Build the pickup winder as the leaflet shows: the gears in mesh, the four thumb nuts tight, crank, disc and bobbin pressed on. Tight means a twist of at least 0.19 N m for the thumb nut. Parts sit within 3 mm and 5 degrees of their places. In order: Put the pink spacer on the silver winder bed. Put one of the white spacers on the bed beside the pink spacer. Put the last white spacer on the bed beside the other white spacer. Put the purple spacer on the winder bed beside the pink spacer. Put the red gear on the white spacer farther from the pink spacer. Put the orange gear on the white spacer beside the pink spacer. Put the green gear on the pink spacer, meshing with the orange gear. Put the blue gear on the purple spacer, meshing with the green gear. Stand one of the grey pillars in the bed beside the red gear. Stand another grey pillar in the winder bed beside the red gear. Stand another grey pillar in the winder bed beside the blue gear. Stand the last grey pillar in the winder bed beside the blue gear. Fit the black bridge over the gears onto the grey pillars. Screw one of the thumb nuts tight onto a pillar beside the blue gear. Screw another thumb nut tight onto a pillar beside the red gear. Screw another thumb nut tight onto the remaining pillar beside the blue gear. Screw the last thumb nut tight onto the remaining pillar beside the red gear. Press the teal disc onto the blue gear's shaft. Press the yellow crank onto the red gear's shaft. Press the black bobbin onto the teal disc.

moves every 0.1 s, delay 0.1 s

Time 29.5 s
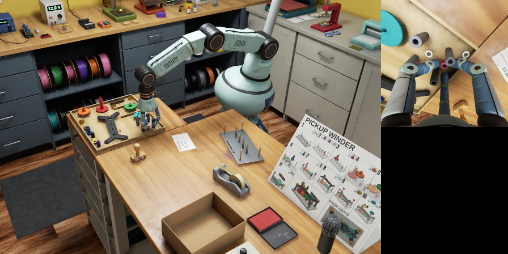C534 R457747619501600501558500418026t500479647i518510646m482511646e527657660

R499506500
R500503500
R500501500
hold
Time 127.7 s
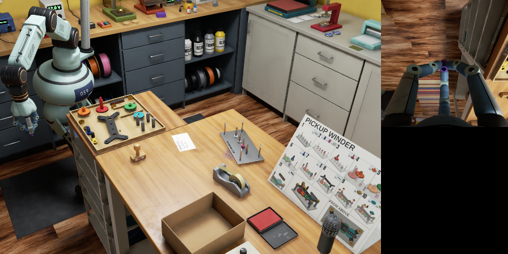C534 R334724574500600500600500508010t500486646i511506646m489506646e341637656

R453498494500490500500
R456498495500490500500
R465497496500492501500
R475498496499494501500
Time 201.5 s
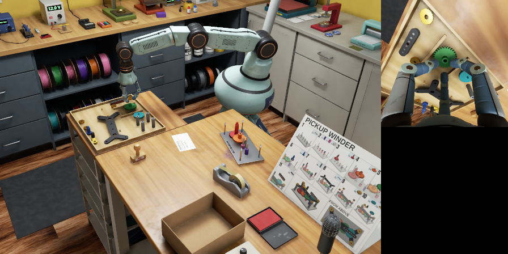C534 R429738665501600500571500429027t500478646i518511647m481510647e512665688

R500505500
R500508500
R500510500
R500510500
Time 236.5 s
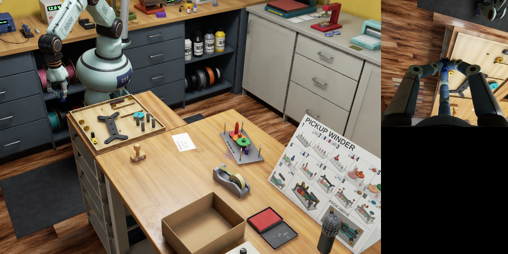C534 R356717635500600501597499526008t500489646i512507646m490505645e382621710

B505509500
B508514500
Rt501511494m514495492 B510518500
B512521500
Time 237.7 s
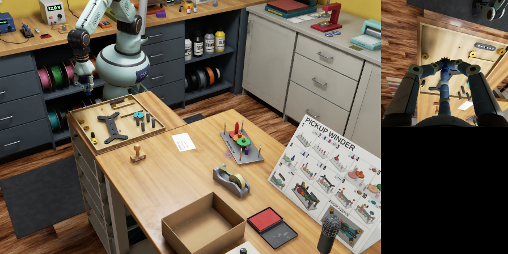C534 R385718653500600501597499526008t500489646i512507646m491506645e411622728

B521537500
Rt501510494i483491489 B520536500
B520535500
B519533501
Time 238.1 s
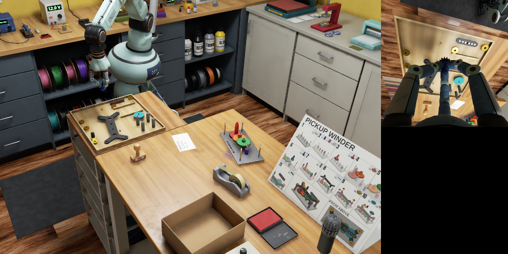C534 R401718662500600501597499526008t500489646i512507646m491506645e427622738

B517530500
B515528500
B514525500
B512521501
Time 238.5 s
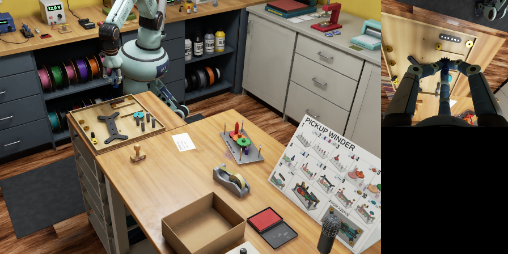C534 R414718671500600501597499526008t500489645i512507646m491506645e440622746

B510517500
B507512500
B504508500
B502504500
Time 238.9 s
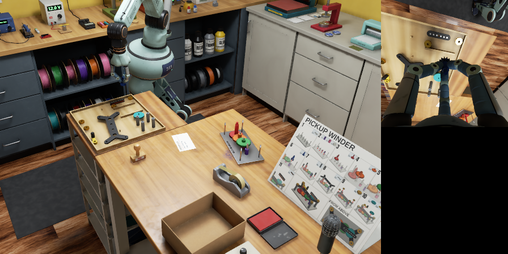C534 R422717676500600501596499526008t500489645i512507646m491506645e447622751

Rt501510495m513495493 B504501500
B509501500
B517503500
R502500500500499500500 B526505500
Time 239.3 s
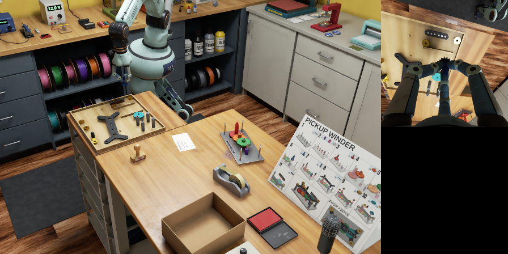C534 R423718676501600501596499526008t500489645i512507646m490506646e450622751

B534506500
B541507500
B547508500
B553509500
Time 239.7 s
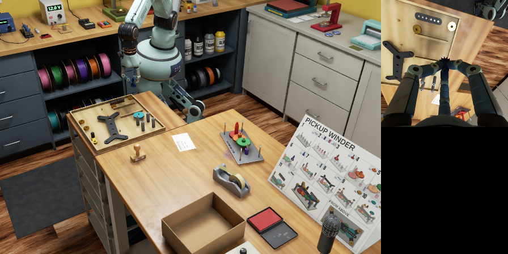C534 R439718670501600501596499527008t500489645i512507646m490506646e468621745

B558510500
B561511500
B565511500
B568512500
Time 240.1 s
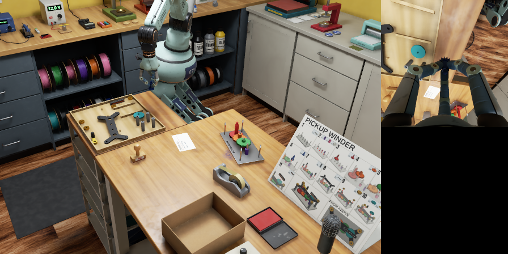C534 R461718664501600501596499527008t500489645i512507646m490506646e487621739

B569512500
B570512500
Rt501510495i482491489m513494493 B570512500
B568512500
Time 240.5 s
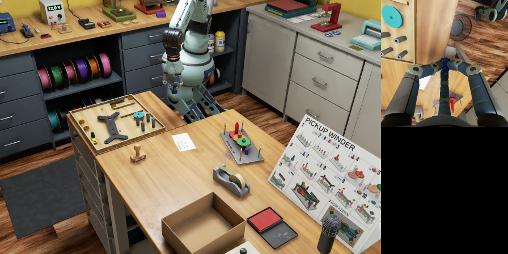C534 R490718654501600501596499527008t500489645i512507646m490506646e516621729

Rt501510496 B566511500
Rt501510495 B563510500
B559510500
B555510500
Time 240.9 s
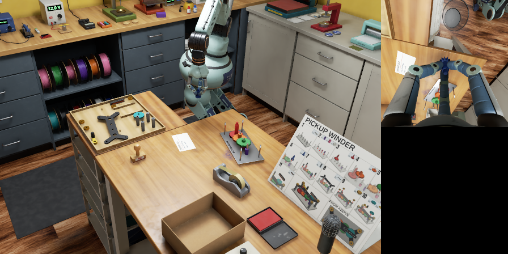C534 R518718645500600501596499527008t500489646i512507646m490505646e544621720

Rt501510495m514495492 B550509500
B543507500
Rt501510495i483490489 B537506500
Rt501510495 B530505500
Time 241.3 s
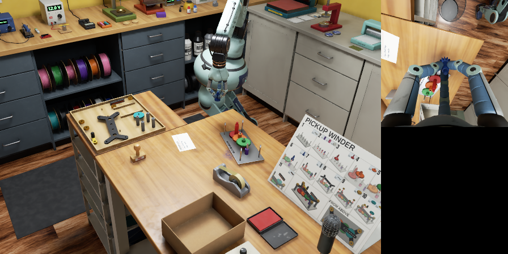C534 R539718638500600501596499527008t500489646i512507646m490506646e565621713

Rt501509495 B522504500
Rt501510495 B514502500
Rt501510495
R498500500t501510495 B503498500
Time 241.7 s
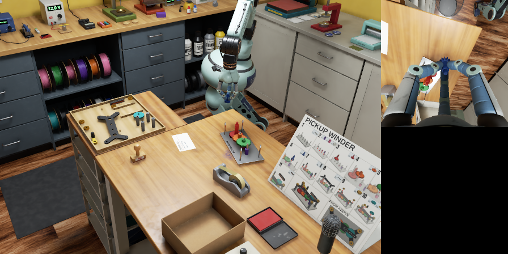C534 R549718634500600501596499527008t500489646i512507646m490506646e575621710

Rt501510495 B507493500
Rt501510495 B514487500
Rt501510495 B520481501
Rt501510495 B525476501
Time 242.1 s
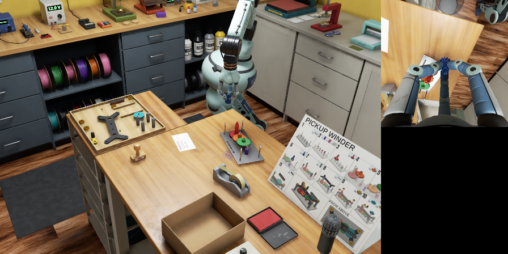C534 R550717631501600501596499527008t500489646i512507646m490506646e576621706

Rt501509495 B529471501
Rt501509495 B532468500
Rt501510495 B534466500
Rt501510495 B535465501
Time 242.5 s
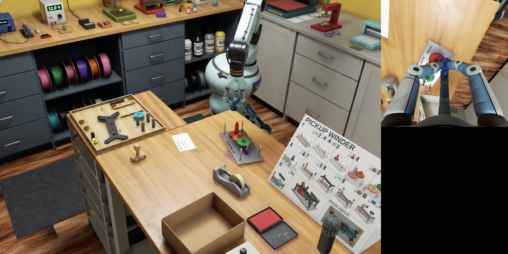C534 R556718612501600501596499527008t500489646i512507646m490506646e583621685

Rt501510495 B536464501
Rt501510495 B535465501
Rt501510495m513495493 B534467500
Rt501510495 B531469500
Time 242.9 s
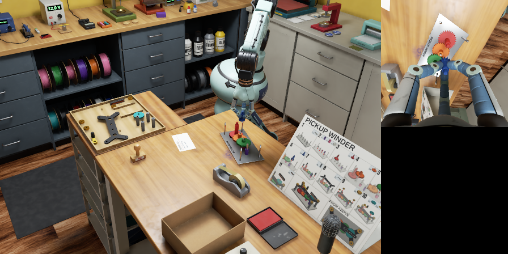C534 R562718593501600501596499528008t500489646i512507646m490506646e588622669

Rt501510495 B528472500
Rt501509496 B523477501
Rt501509496 B518482501
Rt501510495i482490488 B513487500
